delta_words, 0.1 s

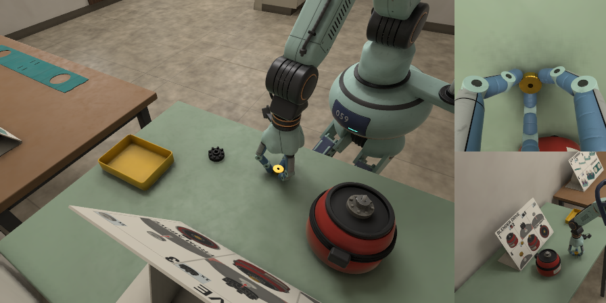R 110 522 451, 0 100 0, 98 0 -19, 23, tips 0 -19 147, 17 10 146, -17 9 146. Camera 537, -3 71 70, 100 4 0

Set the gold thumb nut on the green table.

R tipaway 0 close 2t500499500i501501500m499501500
